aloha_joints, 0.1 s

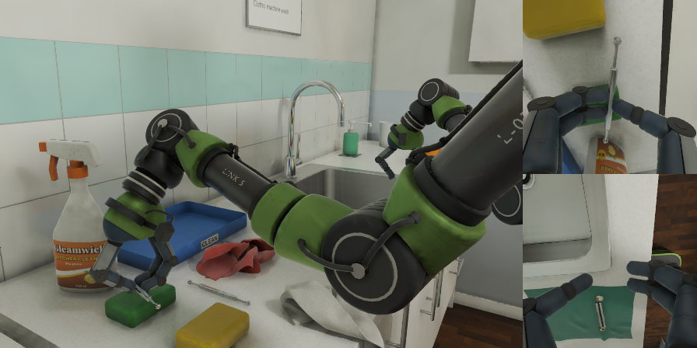R joints 44 14 113 27 -95 145, 456 -516 102, -1 0 -100, -100 -2 1, 39, tips 0 -29 130, 12 27 131, -12 27 131. L joints -8 29 81 -43 -99 -109, 648 226 61, 1 5 -100, 26 97 5, 4, tips 0 11 128, 12 -10 130, -12 -10 130. Torso joints 680. Base. Camera 184 599 381, 53 -81 -24, -84 -55 1
[-0.132, 0.501, 1.418, -0.750, -1.737, -1.898, 0.03, 0.000, 0.011, 0.128, 0.012, -0.010, 0.130, -0.012, -0.010, 0.130, 0.772, 0.237, 1.966, 0.473, -1.660, 2.527, 0.31, 0.000, -0.029, 0.130, 0.012, 0.027, 0.131, -0.012, 0.027, 0.131, 0.680, 0.000, 0.000, 0.000]

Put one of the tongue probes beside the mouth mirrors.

[-0.227, 0.442, 1.530, -0.733, -1.740, -1.976, 0.00, 0.000, 0.008, 0.126, 0.012, -0.008, 0.129, -0.012, -0.007, 0.129, 0.772, 0.237, 1.965, 0.473, -1.659, 2.526, 0.31, 0.000, -0.029, 0.130, 0.012, 0.027, 0.131, -0.012, 0.027, 0.131, 0.680, 0.000, 0.000, 0.000]
